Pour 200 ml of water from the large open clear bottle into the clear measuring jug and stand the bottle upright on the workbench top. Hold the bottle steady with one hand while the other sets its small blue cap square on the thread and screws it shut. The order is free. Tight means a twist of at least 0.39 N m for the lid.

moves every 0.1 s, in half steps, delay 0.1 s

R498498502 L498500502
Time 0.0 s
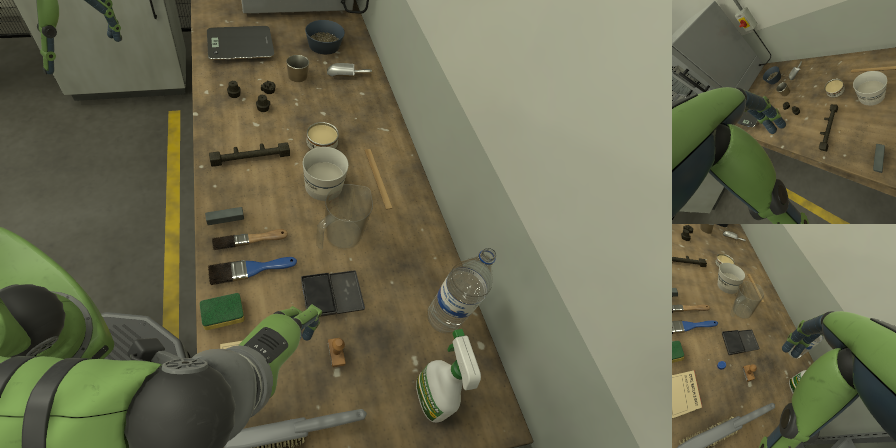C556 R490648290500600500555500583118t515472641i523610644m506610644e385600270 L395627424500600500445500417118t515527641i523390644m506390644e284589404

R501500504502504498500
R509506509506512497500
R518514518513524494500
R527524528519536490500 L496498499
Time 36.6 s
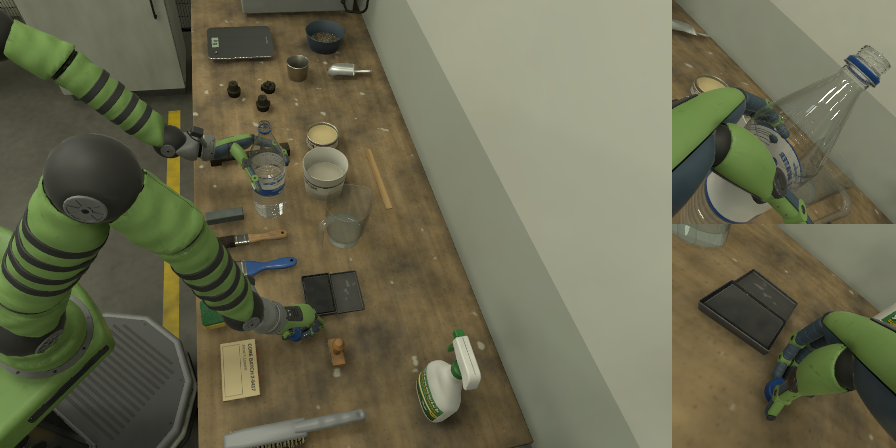C556 R495749341497600499595503530028t515521647i523563644m506564643e436605332 L476709429580534450447500415097t515520642i523409644m506407644e348628432

Rt502510501i499492498m500496499 Lt500474507i499511499m500508499
Rt502510501i499493498m500497499 Lt501461508i499520498m500513498
Lt501461506i498525497m500515498
Rt501511500i498492498 Lt501467504i498526497m500517497
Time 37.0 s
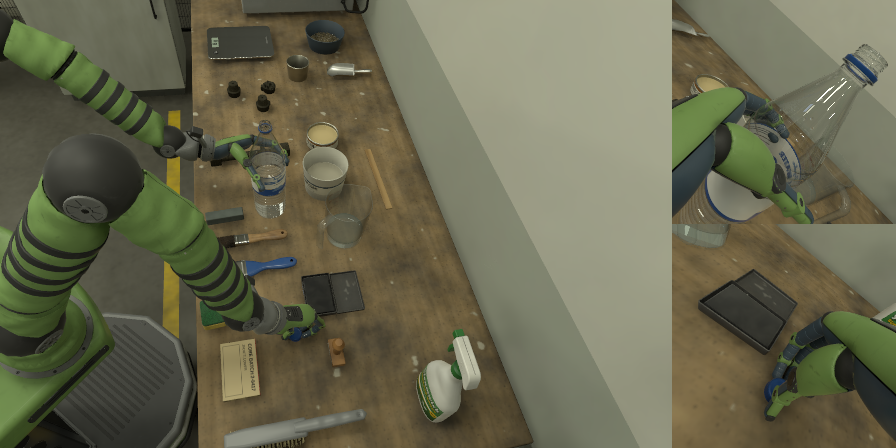C556 R495749341497600499595503530028t515520647i523563644m506564643e436605332 L476709428580534450447500415084t515507647i523409643m506407644e348628432

Rt501513500i498490497m500496498 Li499524498
Rt501514500m500495498 Lt501471503
hold
Rt502513500i499491497m500496499
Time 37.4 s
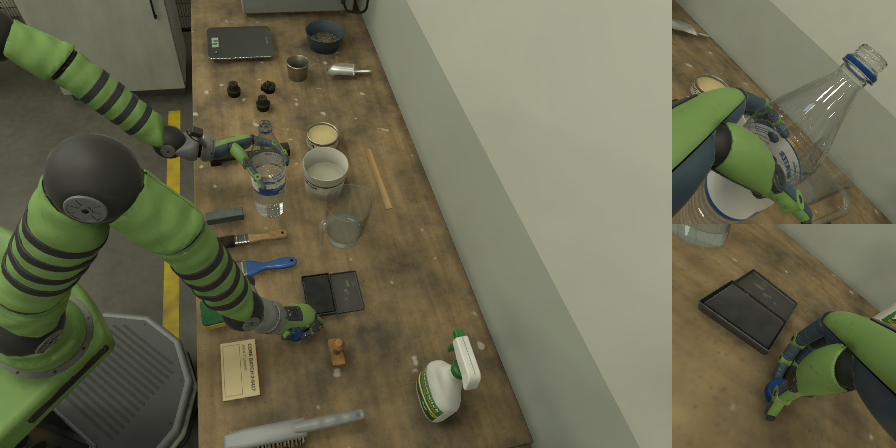C556 R495749341497600499595503530028t515520647i523563644m506563643e436605332 L476709428580534450447500415084t514506647i523409643m506406644e348628432

Rt502512500i499492497
Rt502511500
Rt501510501i499494498m500497499
Rt501508501i499495499
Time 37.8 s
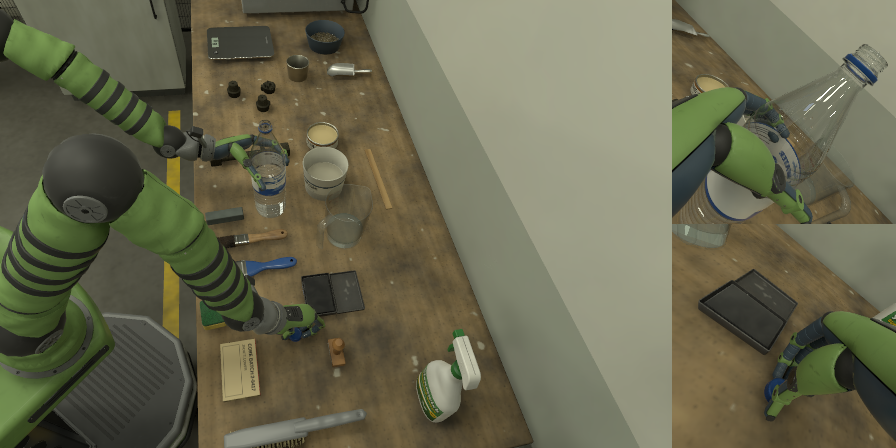C556 R495749341497600499595503530028t515520647i523563643m506563643e436605332 L476709428580534450447500415084t514507647i523409643m507406644e348628432

Rt501507501 Lt502471504i498525498
Rt501509500i499493498
Rt502512500i499491497
R496496499t502514500i499490497m500496498
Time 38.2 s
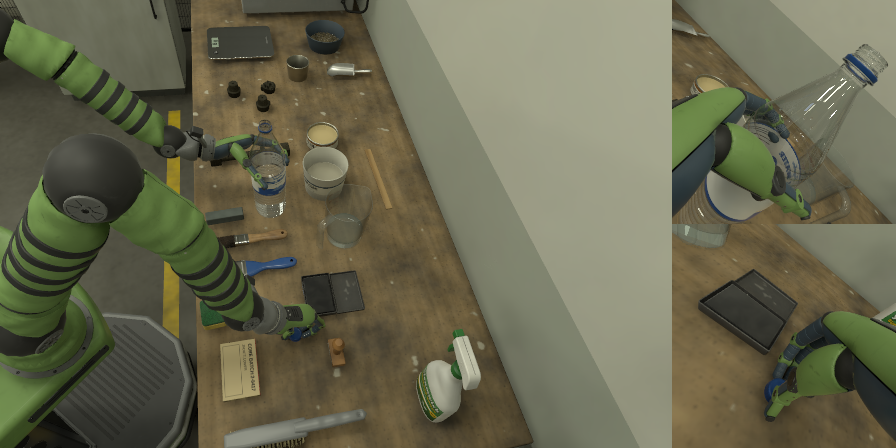C556 R495749341497600499595503530028t515520647i523563644m506563643e436605332 L476709429580534450447500415078t515501649i523410643m506407644e348628432

R498478500t502513500i499491497
R500456502t501510501i499493498m500496499
R505430509496496501500t501508500i499494498m500497499 Lt503473503m499516498
R512416518490488503500t500507501i499495499m500498500
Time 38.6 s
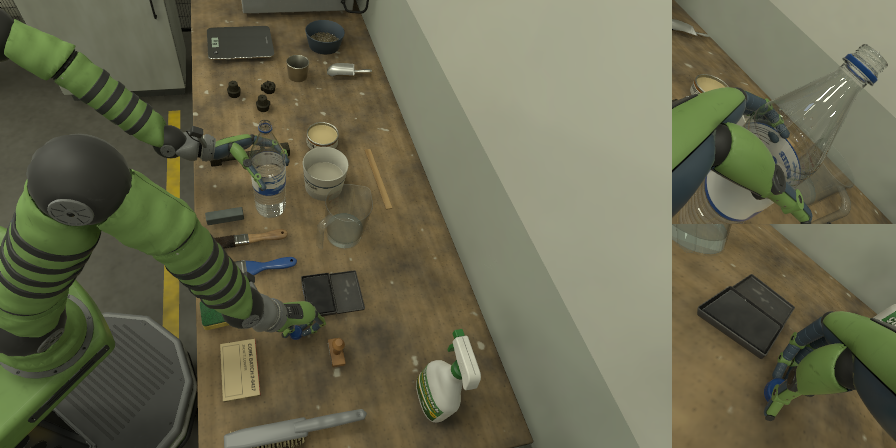C556 R495743341497600498595503531028t516520647i523563644m506563643e431601327 L476709429580534450447500415083t514506647i523409643m506407644e348628432

R522418531481474506500i499494498
R529426542473462509500
R534432547466456512500t501508500m500497499
R538430553464454512500t501512500i499492497m500496498
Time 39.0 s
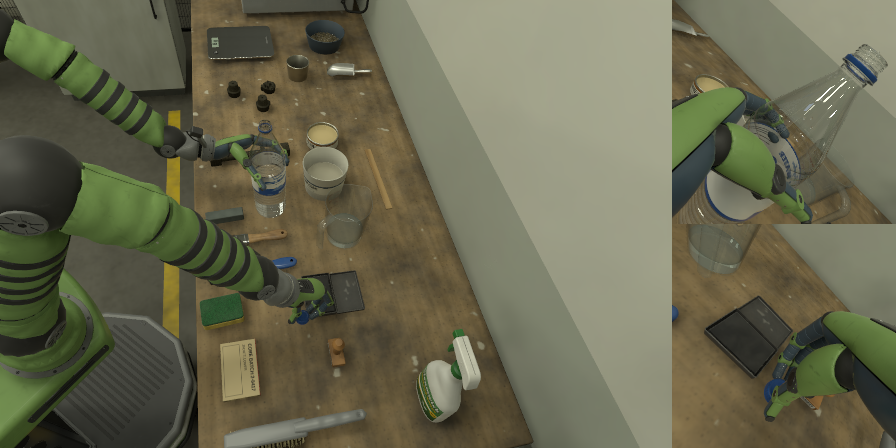C556 R499731346495599485589512545028t515520647i523563644m506563644e425597322 L476709429580534450447501415083t515506647i523409643m506407644e348628432

R533426559464452512500
R526424568466452512500t501509500i499494498m500498499
R515422572470450512500i499495499
R507422575478450513500t501508501 Lt503474503
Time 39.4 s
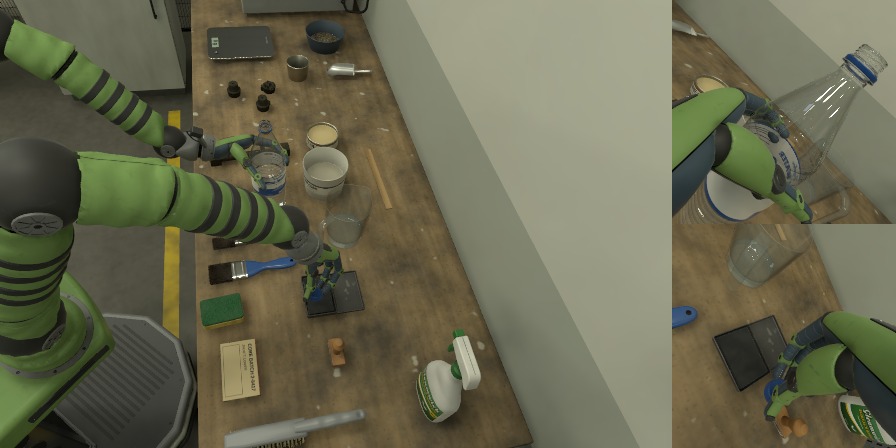C556 R506716357496592460568532566028t515520647i523563643m506563643e426598324 L476709429580534450447501415083t515506647i523409643m506407644e348628432

R498422576486446514500t500507501
R492422578492446517500t500506501i499495499
R484420583496444520500t500506500
R479418586497444520500t501511500i499493498m500497499
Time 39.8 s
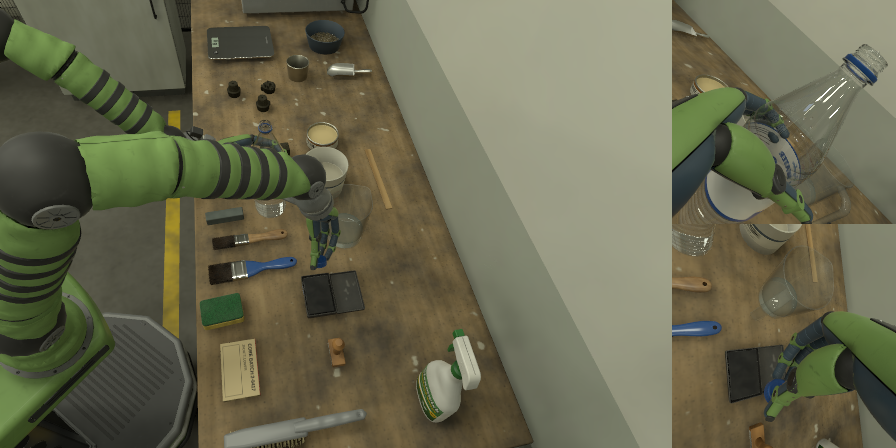C556 R506704369501589454543542580028t515520647i523563644m506563643e427599325 L476709429580534450447501415083t515506647i523409643m506407644e348628432

R475418590497444520500t501514500i499491497m500496499
R470418591497444520500t501515500i499490496
R466422591497444520500t501513500i499491497 Lt502475503
R465426586497444520500t501510500i499494498
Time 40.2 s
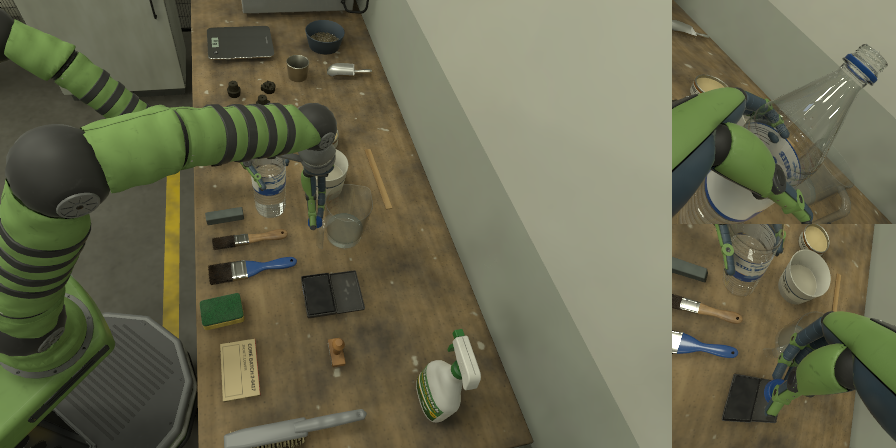C556 R502689385506588453508546588027t515521647i523562643m506563643e429600330 L476709429580534450447501415083t515506647i523409643m506407644e348628432

R461432582502444518500t501508501i499495499m500497499
R460436578506444517500t501507501i499496499m500498499
R457442573510444517500t500506500i500497499
R453446571514444516500i500495498
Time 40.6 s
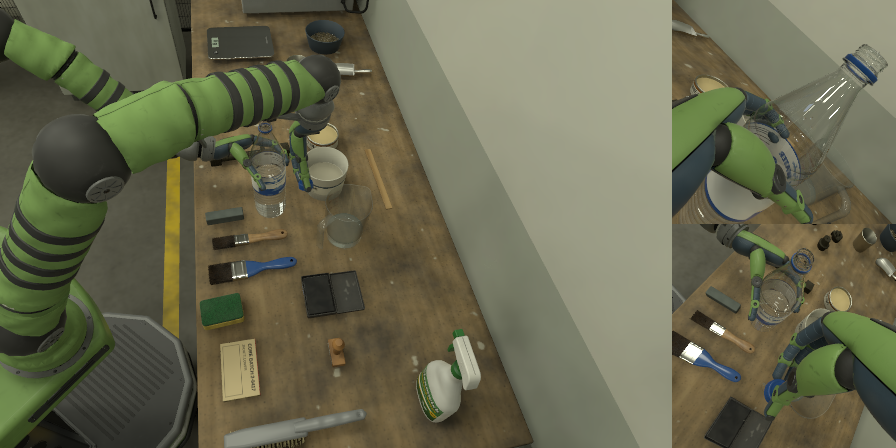C556 R496678400512590458471544585028t515520647i523563644m506563643e432603337 L476709429580534450447501415084t515508647i523410643m506407644e348628432

R451452568516444516500t500510500i499493498m500497499
R449454566516444514500
R450458564516446514500t501508500i499495498m500498499 Lt503475504
R448460562516446516500t501507501i500496499
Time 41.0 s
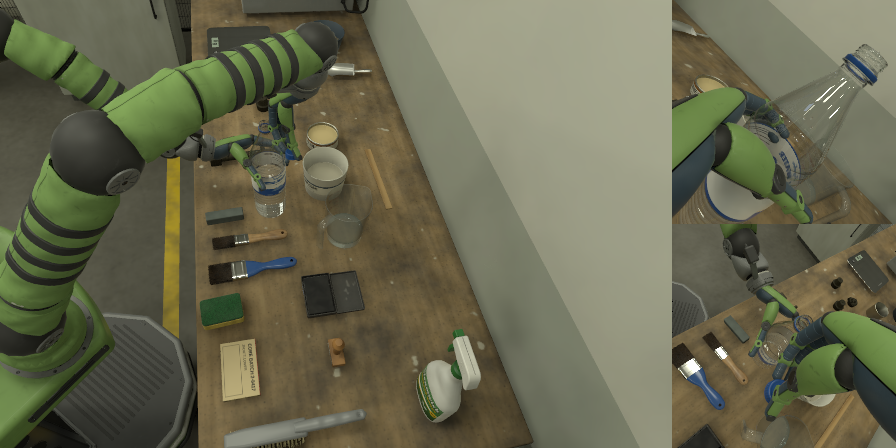C556 R487669415516595474436530571027t515520647i523562643m506563643e434606343 L476709429580534450447501415083t515506647i523410643m506407644e348628432

R453466557516446516500t501505500i500497499
R455472553516444516500 Lt502477503
R453486557516448514500i499496499
R450498562514452514500 Lt502476503
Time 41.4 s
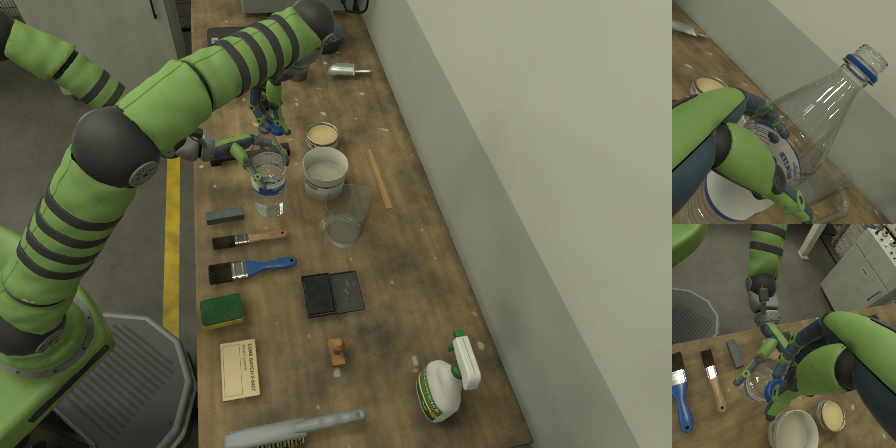C556 R479664426513599489414517547028t515520647i523563644m506563643e437610350 L476709429580534450447501415084t515508647i523410643m506407644e348628432

R457508553511462509500
R467510538507472507500m501498500 Lt503476504
R481506520505484505500t500504501
hold
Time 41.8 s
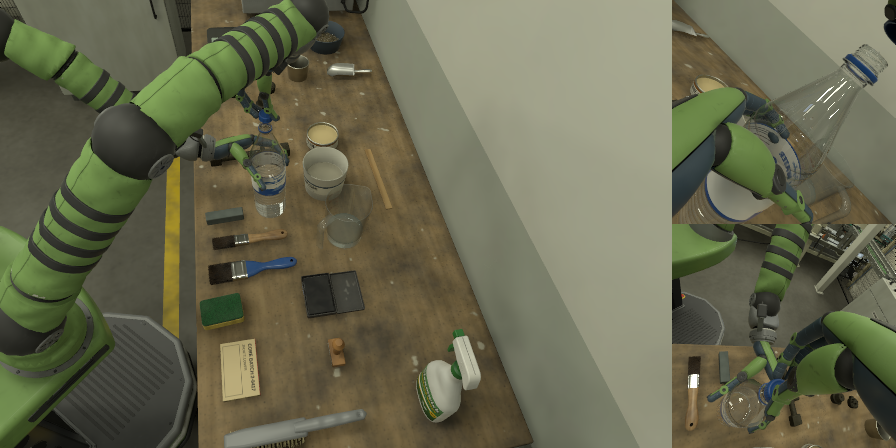C556 R473666434509600497405510530028t515520647i523563644m506563644e439614356 L476709429580534451447501415081t515505648i523410643m506408644e348628432

Rt500504500i499497499m500499499 Lt502477503i498525498
Rt501506500i499496499m500498499
Rt501511500i499494498m500497499 Li498524499
R496500499t501512501i499493498
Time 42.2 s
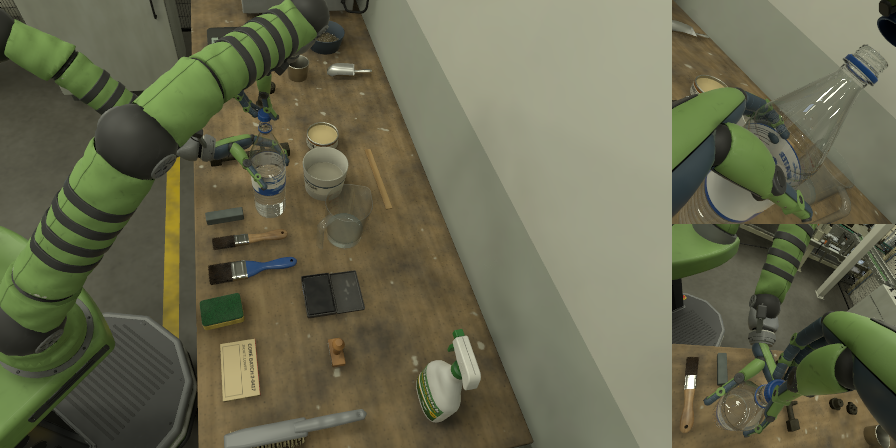C556 R473666435509600497405509530028t515520647i523562644m506563643e439614356 L476709429580534451447501415082t515506648i523410643m506408644e348628432

R494504497499500496500m500496499
R492508497497500494500t501509501i500494499
R492510497495500491500t500507500
R494510497t500508500i499494498
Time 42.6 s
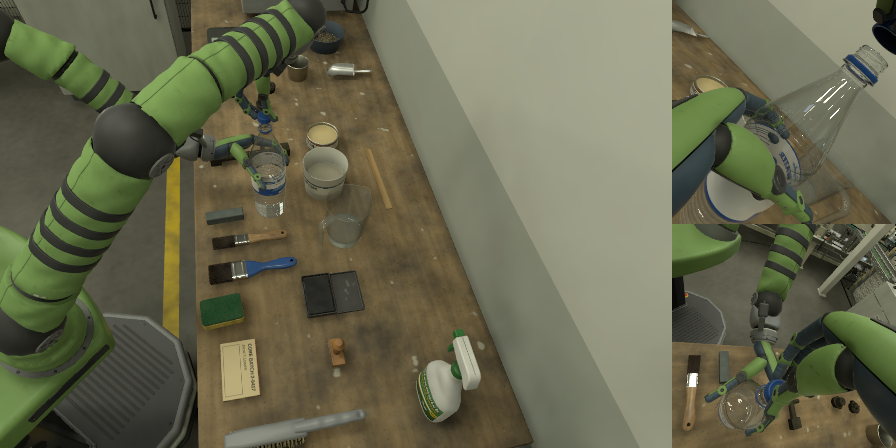C556 R473667434511599496405512529027t515521647i523562644m506563643e438613356 L476709429580534451447501415083t515507647i523410644m506408644e348628432

R494510499497500494500
R494510499t501507500i499496499m500498499
R494508499
R496508498t501507500i500497499
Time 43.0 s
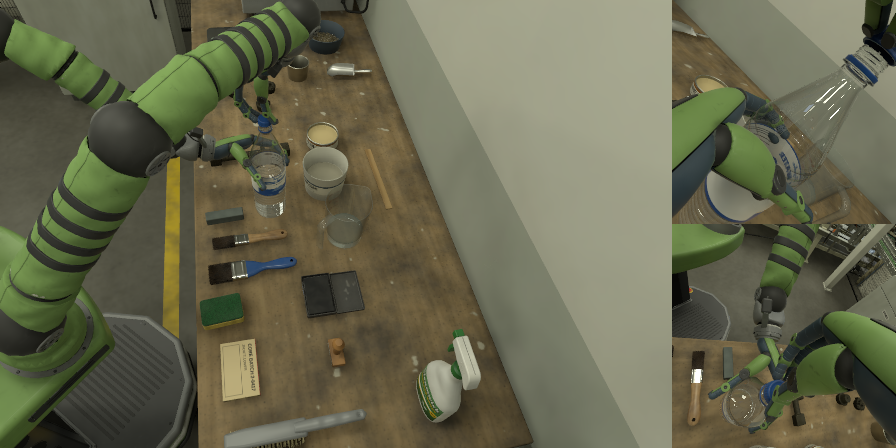C556 R473669434514599494406515529027t515520647i523562644m506563643e438613356 L476709429580534450447501415083t515507647i523410644m506408644e348628432

R498506498t501505500i500497499
R498506498t501503500i500498499m500499499
R496506499m500499500
Rt500502500i499499499
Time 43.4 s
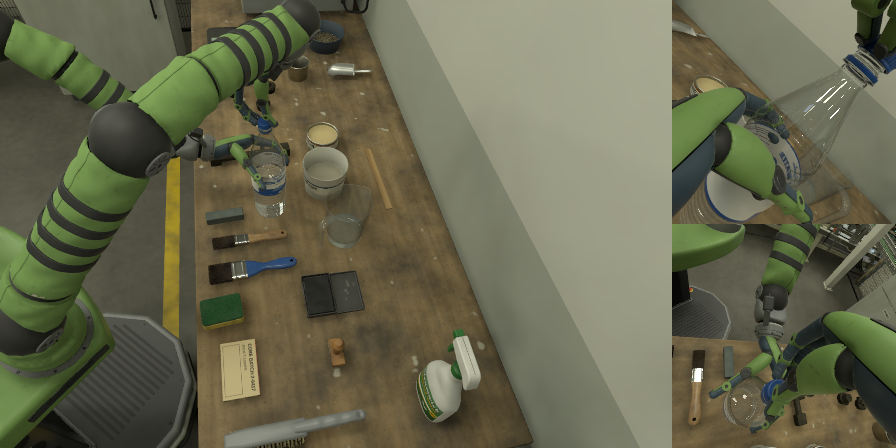C556 R473671434514599494406515529028t516520647i523563644m506563643e438613355 L476709429580534450447501415083t515507647i523410644m506408644e348628432

R496504499i499498499
hold
Rt500503500i500497499m500498499
Rt500505500i500496499m500497499
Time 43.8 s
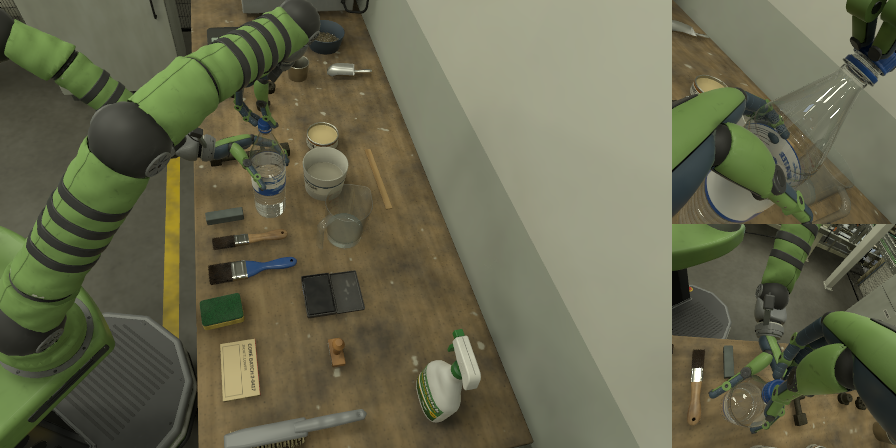C556 R473672434514599494406515529028t515520647i523563643m506563644e438613355 L476709429580534450447501415083t515507647i523410644m506408644e348628432

Rt500506500i500495499
hold
Rt501505500i499497499
R496502499500510500500t501504500m500498499
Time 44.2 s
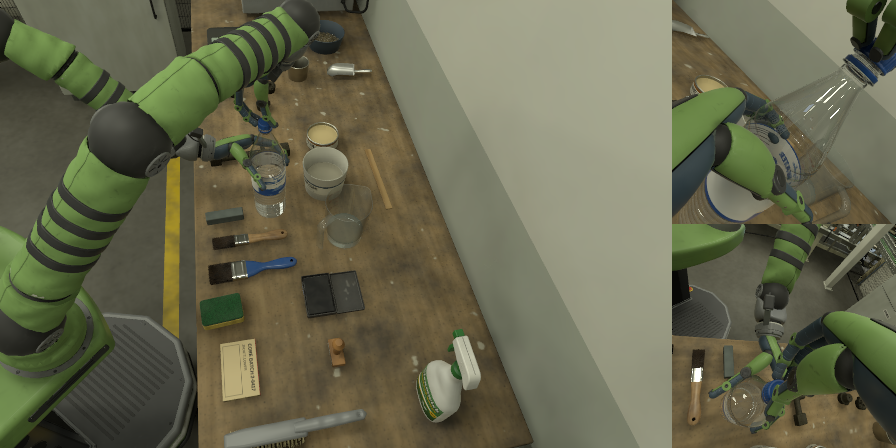C556 R473672434514599494406515529027t515520647i523562643m506563643e438613355 L476709429580534450447501415083t515507647i523410644m506408644e348628432

R496502499500524500500i499498500
R496502499500542500500t500503500
R498502500500560500500t500504500i500497499
R498502500500580500500
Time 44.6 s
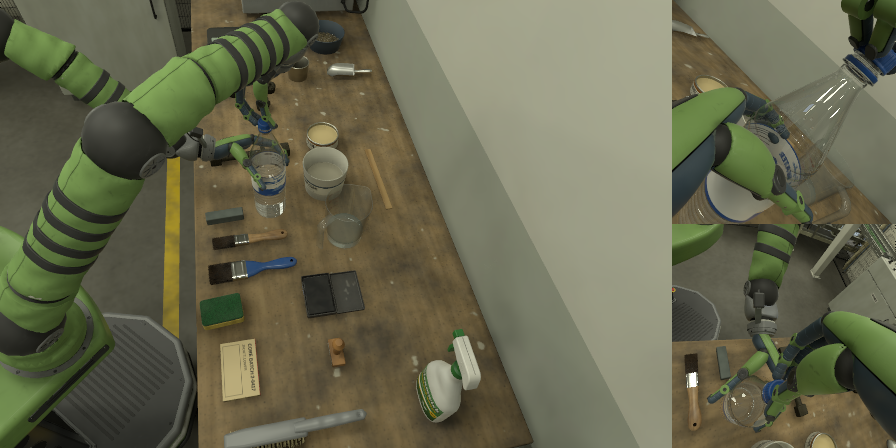C556 R473672434513599491414516549028t515520647i523562644m506563643e436610352 L476709429580534450447501415083t515507647i523410644m506408644e348628432

R498502500500594500500
R498502502500604500500e459458457
R498502502502606500500t501505501
R500502500502608500500
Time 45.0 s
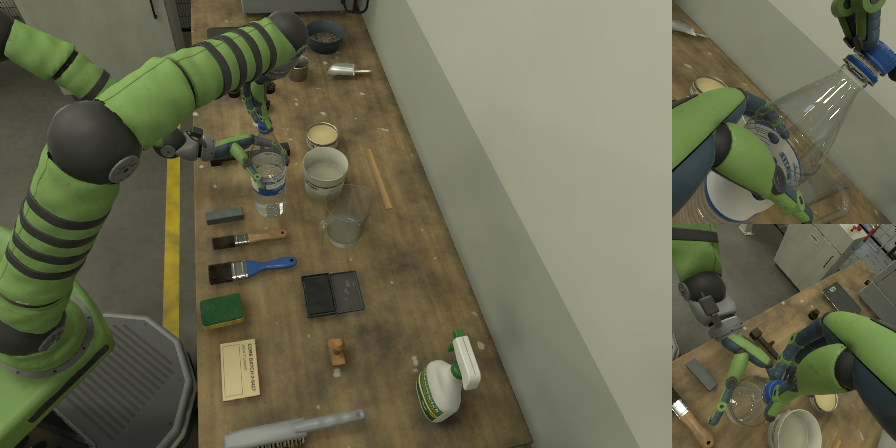C556 R472672434505599485457516589028t515519647i523562643m506563643e430603344 L476709429580534450447501415083t515507647i523410644m506408644e348628432

R500502500502608498500t502506501
R500500500500608498500t502510500i499495499m500496499
R500502500500606498500t502515500i499492498m499495499
R500502500502602498500t502516500m499494498 Lt501475503m499514498
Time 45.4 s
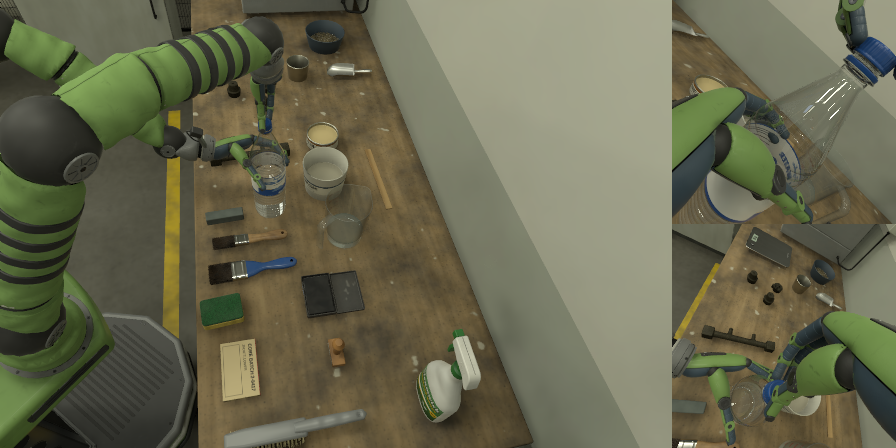C556 R472672434495599484520517596027t515520647i523561643m506563643e422598339 L476709428580534450447501415083t515507647i523410644m506408644e348628432

R500502498502600498500t501514500m500495498
R500502498500600498500t501509500i499496499m500497499
R500502498500600498500t501506500i499498499m500498499e445488535
R498502498498602498500t501503501i499499500m500498500
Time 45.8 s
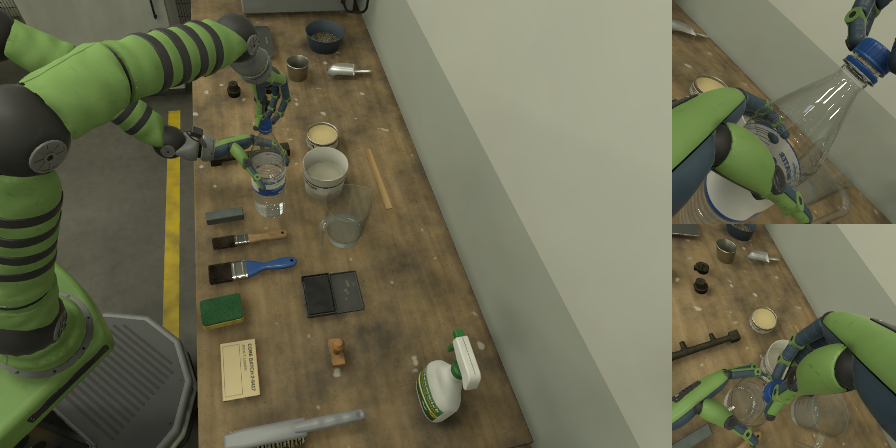C556 R472672434488599489567517573026t515520647i523561643m506563643e416595339 L476709428580534450447501415084t514508647i523410644m506408645e348628432

R499502496498606498500t501502500i499499500
R499502496498608498500
R499502496499608496500t501506500i500497499m500497499
R499502496499608496500
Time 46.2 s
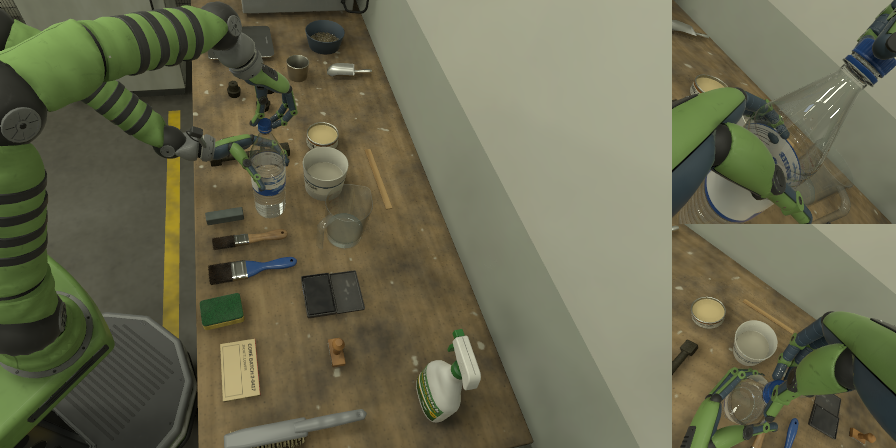C556 R472672435483599498597517518028t516519647i523562644m506563644e406595348 L476709428580534450447501415084t514508647i523410644m506408645e348628432

R497502496498608498500t500505500m500498499
R497502496498608500500i499498499
R497502496498608500500t500504500
R497502496498608500500
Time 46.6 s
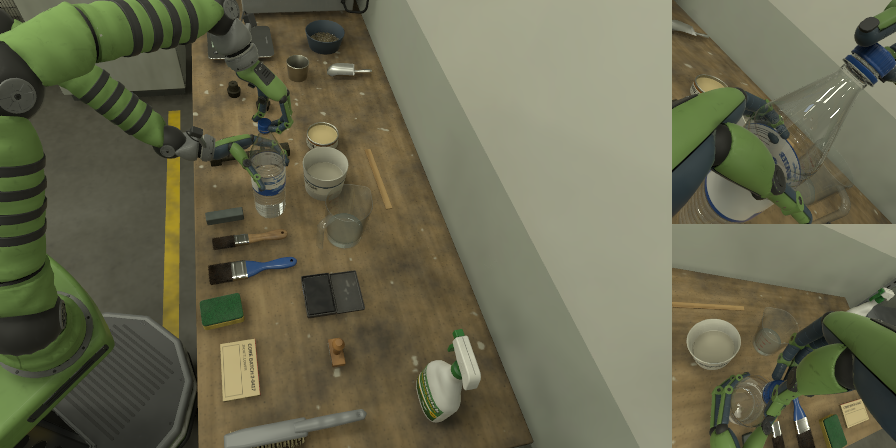C556 R473672435487599510584516448028t516520647i523562643m506563643e398600367 L476709429580534450447501415084t514508647i523410644m506408645e348628432

R495502495498604500500t500505500
R495502495498596500500t500506500i500497499m500497499
R495502495498578500500 Lt503474504
R496502498498558500500
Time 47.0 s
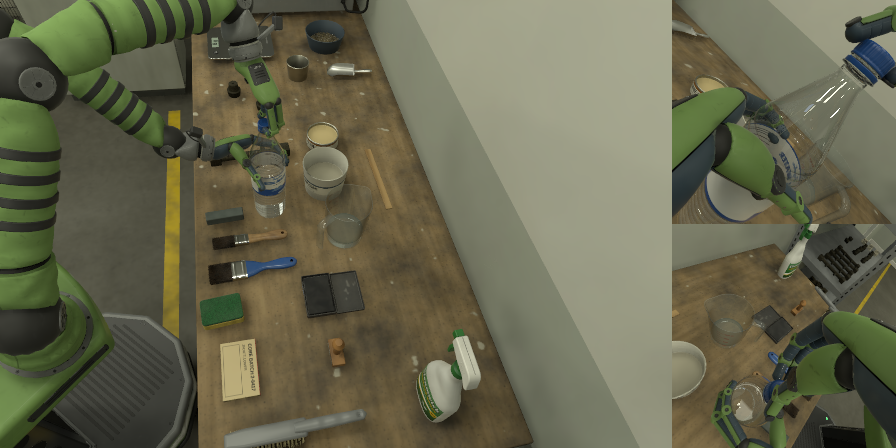C556 R473672435495599515541516410027t516520647i523562643m506563643e398608379 L476709429580534450447501415084t514508647i523410644m506408645e348628432

R496502498
R496502498498514502500
hold
Rt500505500i499497500
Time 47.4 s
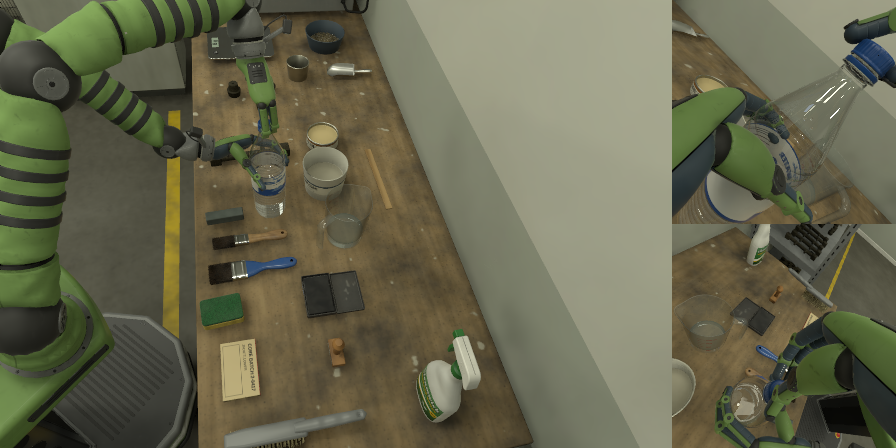C556 R473672435497599515528515405027t515520647i523562643m506563643e399611381 L476709429580534450447501415083t514507647i523410644m506408645e348628432

hold
R498498498500500500500
hold
hold
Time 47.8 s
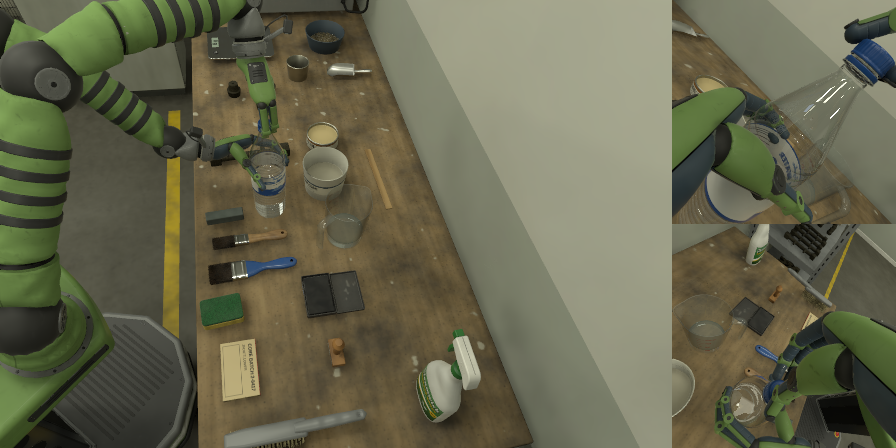C556 R473672435496599515528515405027t515520647i523562644m506563643e400611382 L476709429580534450447501415083t514507647i523410644m506408645e348628432

hold
hold
hold
hold
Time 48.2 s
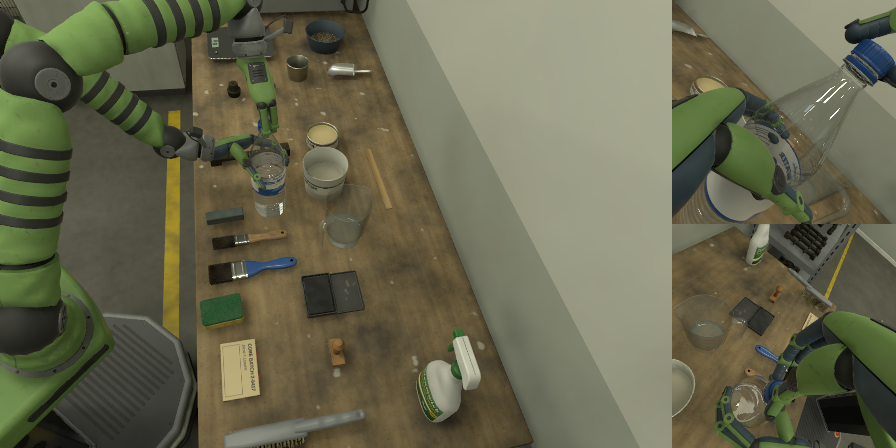C556 R473672435496599515528515405027t515520647i523562644m506563643e400611382 L476709429580534450447501415083t514507647i523410644m506408645e348628432

hold
Rt500504500i500498499m500498499
Rt500501500i500499500m500499500
Rt500499500i500501500m500501500
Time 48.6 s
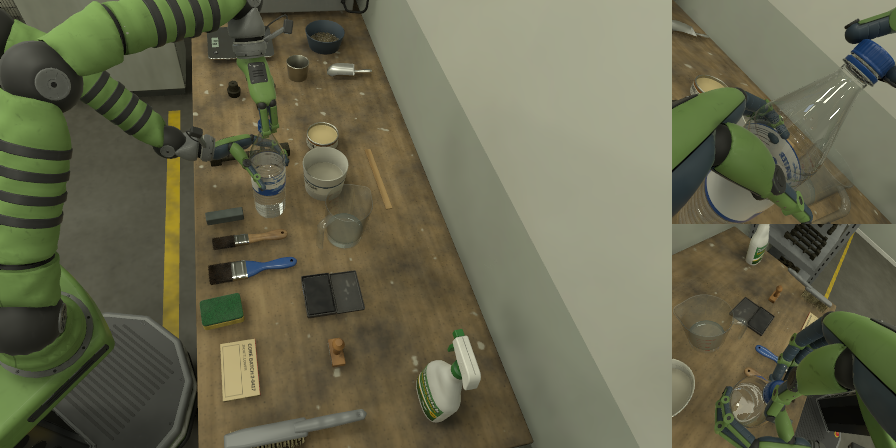C556 R473672435496599515528515405028t515520647i523562644m506563643e400611382 L476709429580534450447501415083t514507647i523410644m506408645e348628432

Rt500499500
Rt500498500i500502500m500502500
R498498500t500498500i500503500m500503500
Rt500494500i500506500m500505500
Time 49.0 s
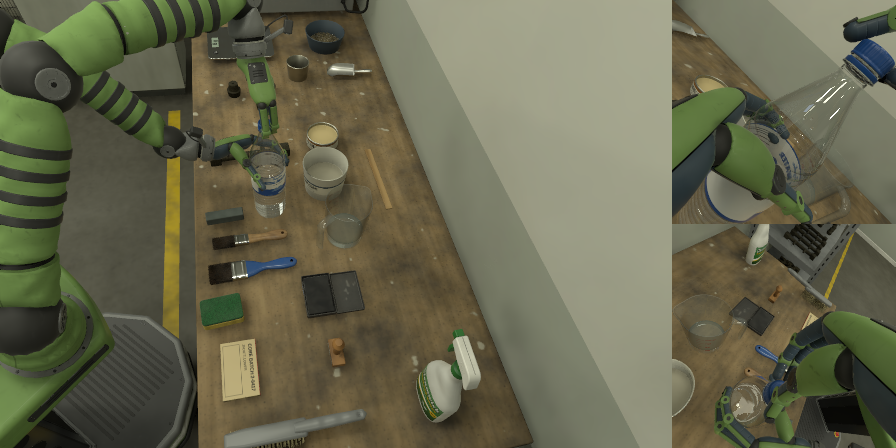C556 R473672435496599515528515405031t515518647i523563644m506565643e400611382 L476709429580534450447501415083t514506647i523410644m506408645e348628432

Rt500489499i500510500m500510500
Rt500491499m500507500
hold
R496498498500498500500
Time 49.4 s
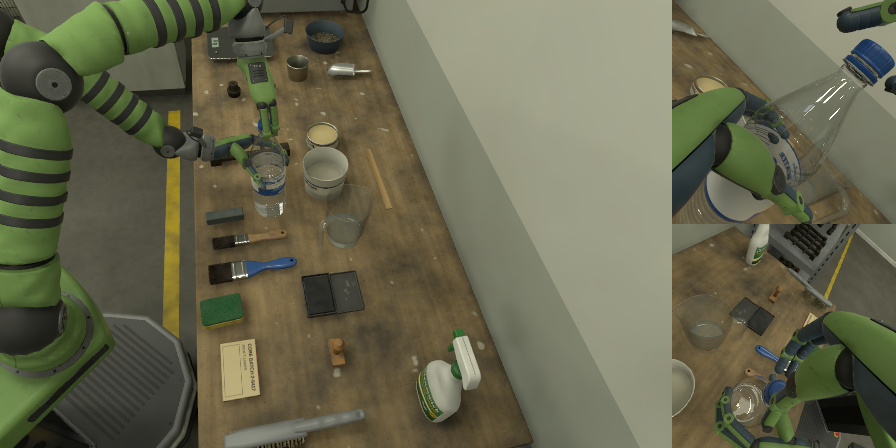C556 R473672435496599515528515405050t515508646i523573644m506574643e400611382 L476709429580534450447501415083t514506647i523410644m506408645e348628432

R496500498498484498500t500499500
R494502499494466497500
R494502501492444497500
R494500501491430495500
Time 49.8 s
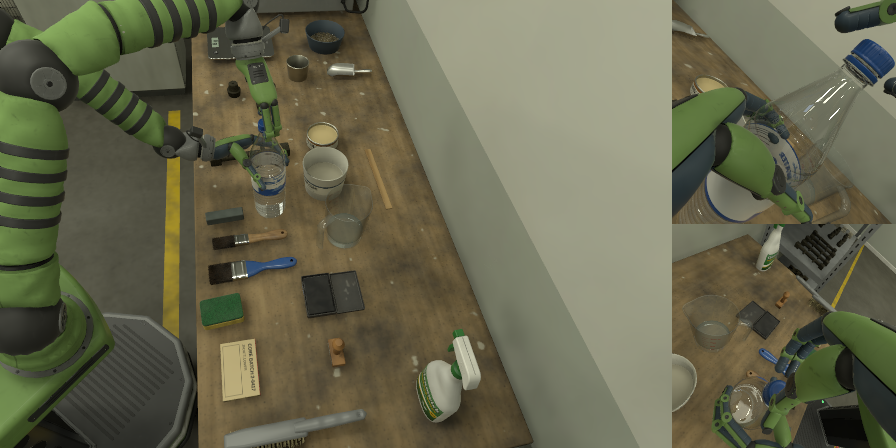C556 R473673434495599512540513409051t515507646i523574644m506574643e399610381 L476709429580534450447501415083t514506647i523410644m506408645e348628432

R496500499491418493500
R494500499491414491500
R494500499493414491500
R494500499493416489500
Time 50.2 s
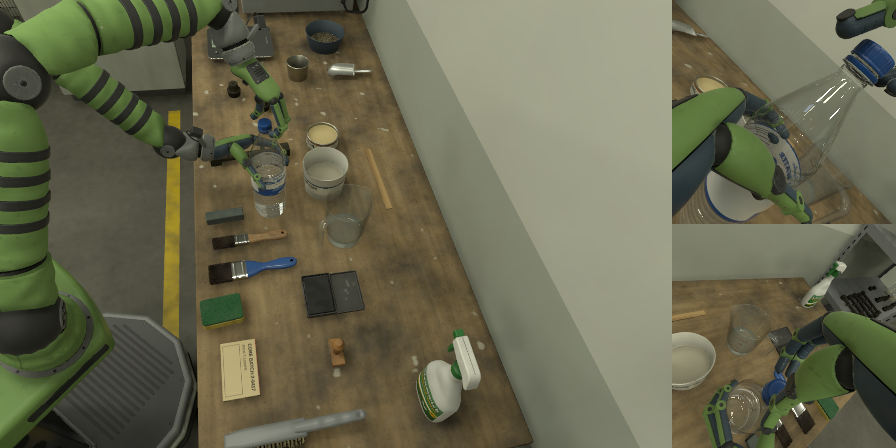C556 R472673434495600504579506439051t515507646i523574644m506574643e394604374 L476709429580534450447501415083t514506647i523410644m506408645e348628432

R496500499495426491500
R494500499497438492500
R496498499499462494500
R496498498501482496500
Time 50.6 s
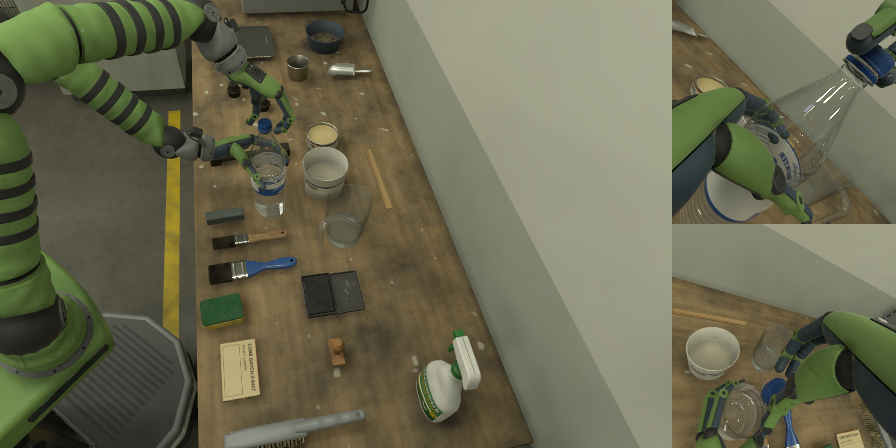C556 R472674434500600499598500481051t515507646i523574644m506574643e393596360 L476709429580534450447501415083t514506647i523410644m506408645e348628432

hold
hold
hold
R496496499t500502500i500497500m500498500
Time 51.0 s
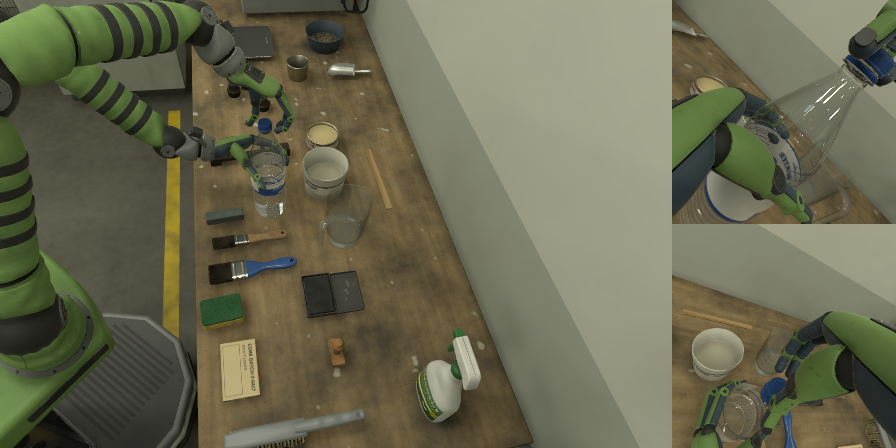C556 R472674434500600499598500483051t515507646i523574644m506574643e393596359 L476709429580534450447501415083t514506647i523410644m506408645e348628432

R496494501t500505500i500495500m500495500
Ri500495500
R498496500t500505500i500495500m500495500
Rt500505500i500495500m500495500
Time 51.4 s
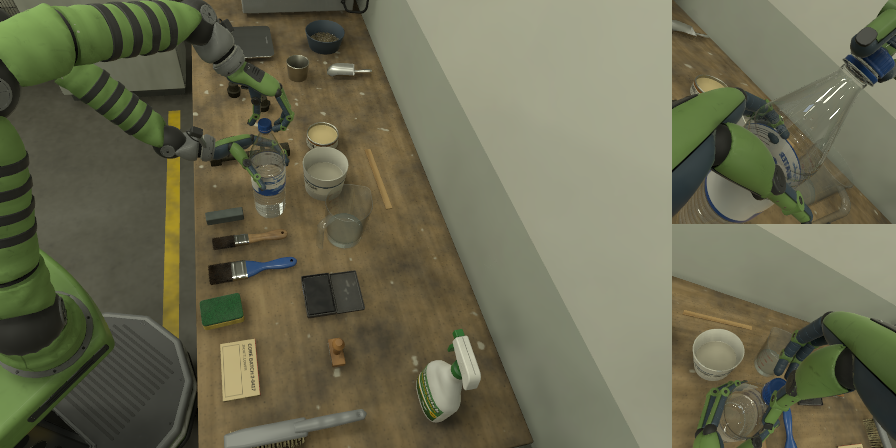C556 R472673434500600500598500482040t515513646i523568644m506569643e393596360 L476709429580534450447501415083t514506647i523410644m506408645e348628432

Rt500505500i500495500m500495500
Rt500501500i500495500m500495500
Rt500499500i500495500m500495500
Ri500499500m500495500
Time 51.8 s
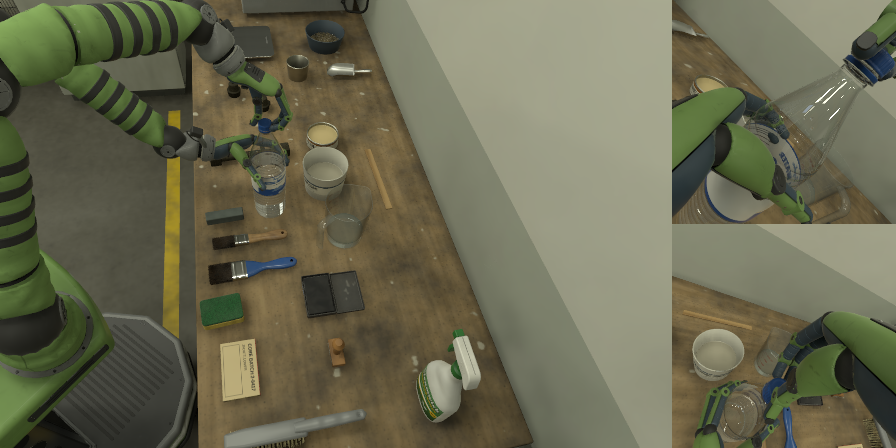C556 R472673434500600500598500482032t515516647i523563644m506563644e393596360 L476709429580534450447501415083t514507647i523410644m506408645e348628432

Rt500509500i499496498m500499499
Rt501524501i498489496m500497498
Rt501535499i498482493m500493496
Rm500491496
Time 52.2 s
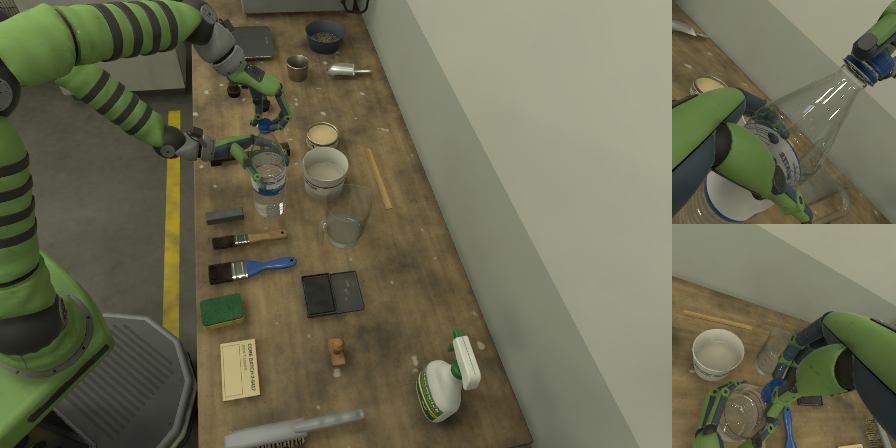C556 R472673434500600500598500482028t515520647i523563644m506563644e393596360 L476709429580534450447501415083t515506647i523410644m506408645e348628432

R498498498500502500500t502534497i497479491m499489495
R498498498500512500500t503534497i496478491m499488495
R498498498500528500500t504534497
R498498498500544500500
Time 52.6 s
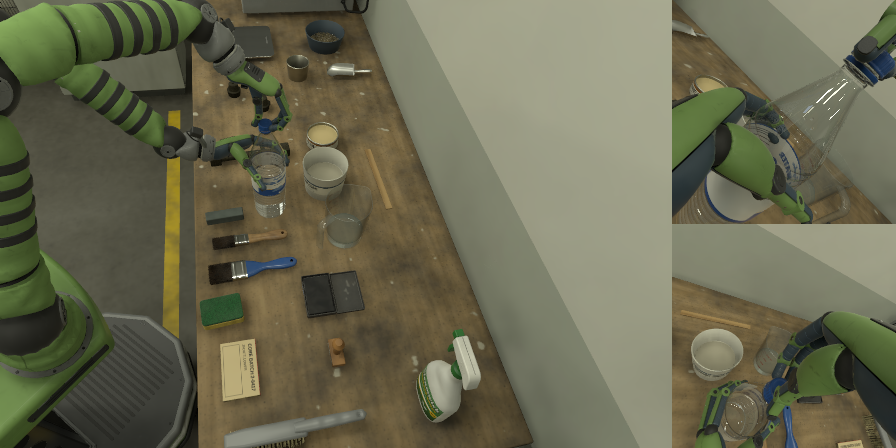C556 R472673434500600500597500476026t513522647i524562644m505563644e393597362 L476709428580534450447501415083t515507647i523410644m506408645e349628432

R498498500500556500500
R496498499500562500500
R496500499498562500500
R498500498498556500500 Lt502475503m499513499
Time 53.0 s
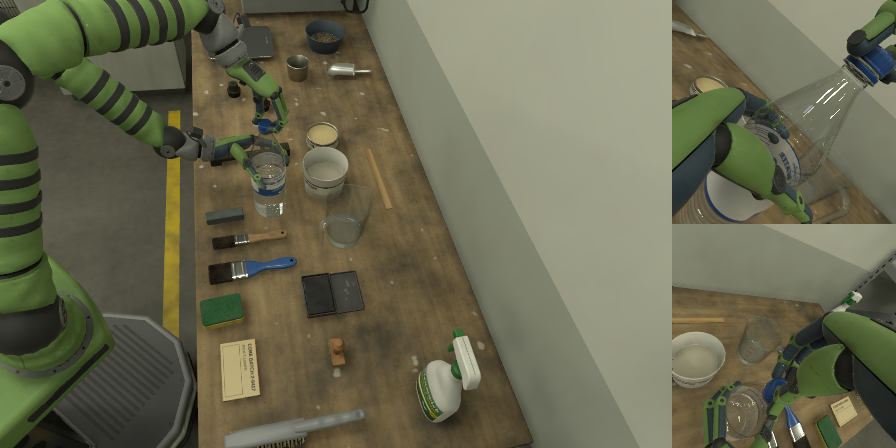C556 R472673435499600500585501447026t512522647i524562644m505564644e392601370 L476709428580534450447501415083t515507647i523410644m506408645e349628432

R498500498498548500500t507534497m500487495
R496498498500538500500
R496498498500530500500t511533497
R496498498500526500500
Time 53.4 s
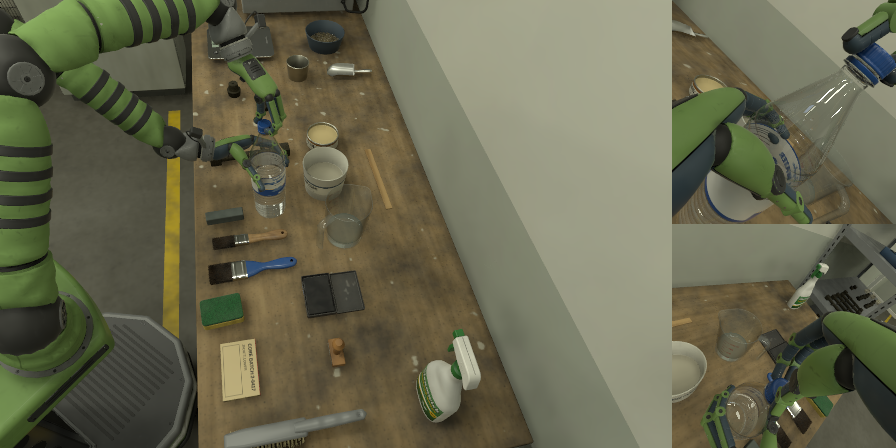C556 R472673435500600500566500425025t511522647i524561644m506565644e393608380 L476709428580534450447501415084t514508647i523410644m506408645e348628432

R496500498498524500500
R496500498500524500500
R496500498500520500500
R496500498500514500500t510534497i496481492m500485494
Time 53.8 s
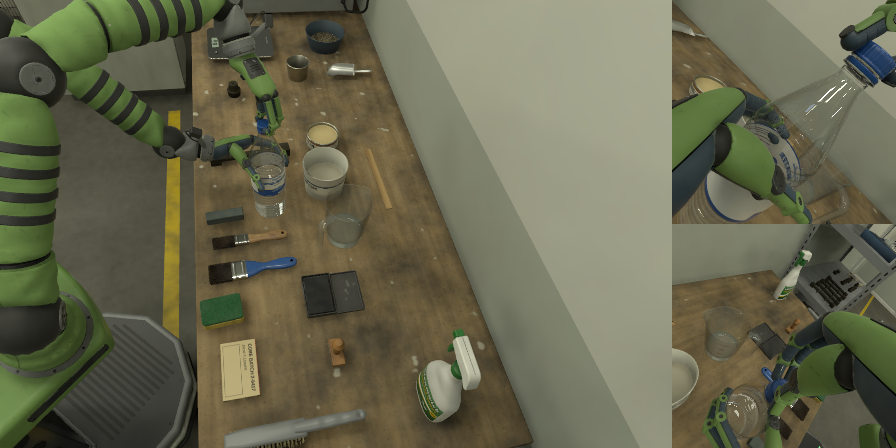C556 R472673435500600500555500416026t512522647i524560643m506565644e394611383 L476709428580534450446501416084t513509647i523410644m506408645e348628432

hold
hold
hold
R494500497500508502500t501530497m499485493
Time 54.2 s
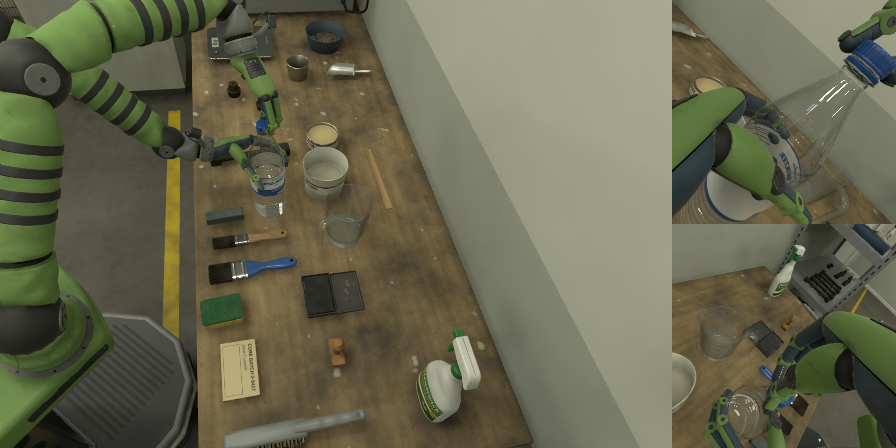C556 R473673435500600500552500415021t520525647i523558643m506565644e395611384 L475709428580534450447502415084t513509646i523410644m506408645e348628432

R494500497500516502500
R494500497498522502500 Lt505473504i498524498
R492498499498524500500t496527497i498486494m500485494
R492498497500522500500t495531495i498482493m500485496 L504500501498500504500
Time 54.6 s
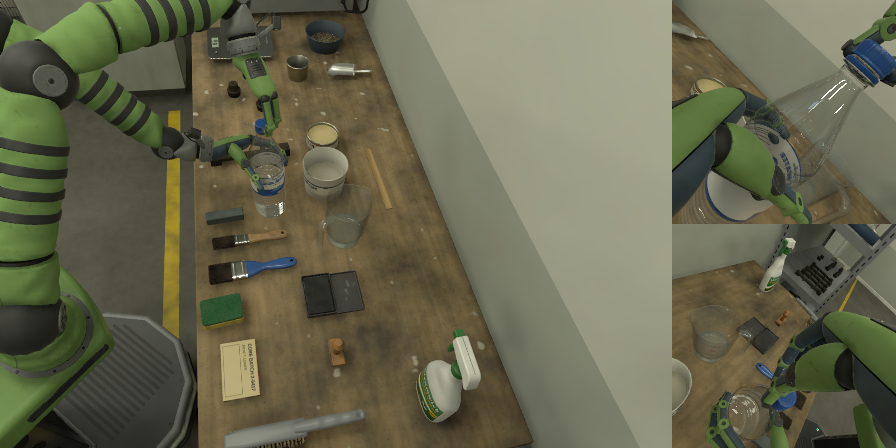C556 R473673435500600499542500409004t524537647i522551640m506560642e397614386 L475709429581533451448502415083t513508647i524411644m506408645e348627432

R490496499500522500500t494527494i498485494m500485496 L504500499
R490496497500518502500
R490498499500512502500t495526493i497485494m500485495
Rt495527493i497484493m499485495
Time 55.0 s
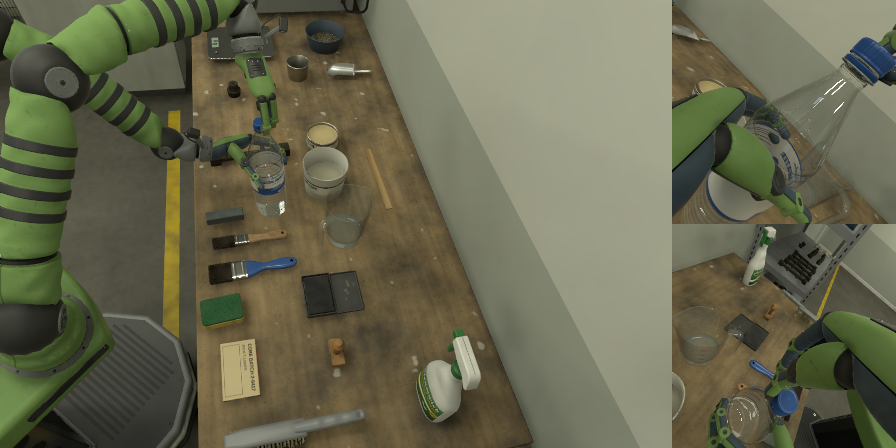C556 R473673435500600500532500405000t524540647i522548640m506557643e399616388 L475709429581533452448503414083t513508647i524411644m506408645e348627432

Rt495528493i498483493m499484495
R490496501t495530493i498482492
Rt495531493m500484494 Lt506474504
Rt495533493i495481491m500484494
